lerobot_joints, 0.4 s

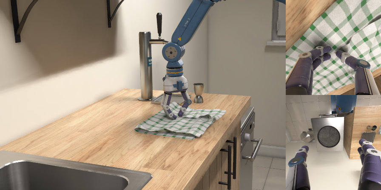R joints 164 1 84 -1 -79 -90, 532 -234 1334, 0 0 -100, 0 100 0, 126, tips 0 -75 146, 12 74 147, -12 74 147. L joints 121 28 87 -22 -34 40, 546 391 926, -2 -3 -100, -70 -72 4, 11, tips 0 15 141, 12 -13 143, -12 -13 143. Torso joints 838. Camera 76 1709 1340, 40 -88 -23, -91 -41 -4
{"right_j1.pos": 164.5, "right_j2.pos": 1.3, "right_j3.pos": 84.3, "right_j4.pos": -1.2, "right_j5.pos": -79.2, "right_j6.pos": -90.3, "right_grip.pos": 100, "right_thumb_x.pos": 0.0, "right_thumb_y.pos": -74.9, "right_thumb_z.pos": 145.6, "right_index_x.pos": 11.5, "right_index_y.pos": 73.6, "right_index_z.pos": 146.7, "right_middle_x.pos": -11.5, "right_middle_y.pos": 73.6, "right_middle_z.pos": 146.7, "left_j1.pos": 120.7, "left_j2.pos": 27.9, "left_j3.pos": 86.7, "left_j4.pos": -22.1, "left_j5.pos": -33.6, "left_j6.pos": 40.3, "left_grip.pos": 8, "left_thumb_x.pos": 0.0, "left_thumb_y.pos": 14.7, "left_thumb_z.pos": 141.5, "left_index_x.pos": 11.5, "left_index_y.pos": -12.6, "left_index_z.pos": 143.3, "left_middle_x.pos": -11.5, "left_middle_y.pos": -13.5, "left_middle_z.pos": 143.2, "t1.pos": 838.3}

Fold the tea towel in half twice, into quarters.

{"right_j1.pos": 164.3, "right_j2.pos": 1.2, "right_j3.pos": 84.1, "right_j4.pos": -1.2, "right_j5.pos": -79.3, "right_j6.pos": -90.3, "right_grip.pos": 100, "right_thumb_x.pos": 0.0, "right_thumb_y.pos": -74.9, "right_thumb_z.pos": 145.6, "right_index_x.pos": 11.5, "right_index_y.pos": 73.6, "right_index_z.pos": 146.8, "right_middle_x.pos": -11.5, "right_middle_y.pos": 73.6, "right_middle_z.pos": 146.8, "left_j1.pos": 120.6, "left_j2.pos": 27.8, "left_j3.pos": 87.0, "left_j4.pos": -22.1, "left_j5.pos": -33.5, "left_j6.pos": 40.3, "left_grip.pos": 15, "left_thumb_x.pos": 0.0, "left_thumb_y.pos": 20.6, "left_thumb_z.pos": 144.7, "left_index_x.pos": 11.5, "left_index_y.pos": -15.4, "left_index_z.pos": 145.8, "left_middle_x.pos": -11.5, "left_middle_y.pos": -14.7, "left_middle_z.pos": 145.6, "t1.pos": 838.2}
